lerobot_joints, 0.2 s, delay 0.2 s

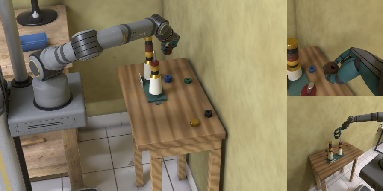R joints 57 57 84 99 -43 39 11, 533 115 219, -15 33 -93, 90 43 0, 17, tips 13 19 104, 14 59 105, 6 38 53. Torso joints 527. Base. Camera 172 -1542 1129, 13 82 -55, 98 -18 -5
{"j1.pos": 57.2, "j2.pos": 57.1, "j3.pos": 83.6, "j4.pos": 99.2, "j5.pos": -42.9, "j6.pos": 39.3, "j7.pos": 10.7, "grip.pos": 21, "thumb_x.pos": 13.1, "thumb_y.pos": 19.1, "thumb_z.pos": 104.1, "index_x.pos": 13.5, "index_y.pos": 59.2, "index_z.pos": 104.9, "middle_x.pos": 5.5, "middle_y.pos": 37.9, "middle_z.pos": 53.1, "t1.pos": 527.0, "forward.pos": 0.0, "left.pos": 0.0, "turn_left.pos": 0.0}

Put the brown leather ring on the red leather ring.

{"j1.pos": 76.1, "j2.pos": 36.0, "j3.pos": 95.7, "j4.pos": 116.0, "j5.pos": -37.2, "j6.pos": 30.3, "j7.pos": 33.1, "grip.pos": 2, "thumb_x.pos": 14.1, "thumb_y.pos": 33.7, "thumb_z.pos": 100.4, "index_x.pos": 14.8, "index_y.pos": 45.0, "index_z.pos": 101.2, "middle_x.pos": 5.6, "middle_y.pos": 38.0, "middle_z.pos": 53.1, "t1.pos": 526.9, "forward.pos": 0.1, "left.pos": 0.0, "turn_left.pos": 0.0}
